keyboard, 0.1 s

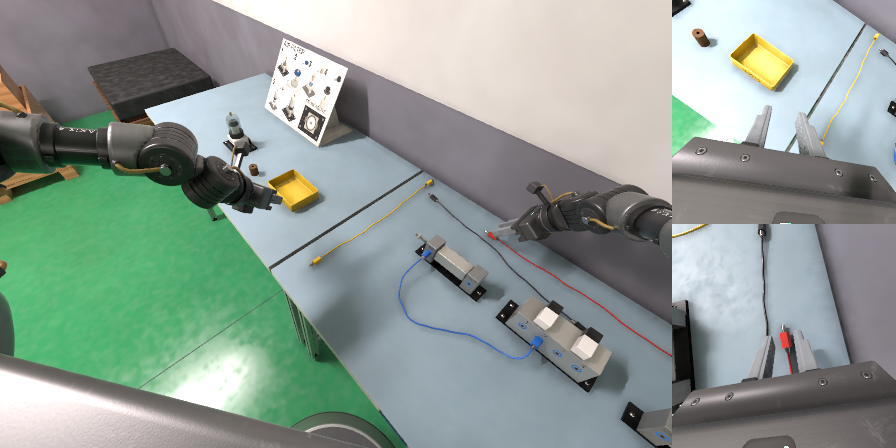R 473 628 515, -36 83 43, 77 0 64, 27. L -163 494 509, 29 75 59, 90 0 -44, 34. Base. Head 12 50. Camera 671, 0 76 65, 100 0 0

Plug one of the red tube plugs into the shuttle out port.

R> f6
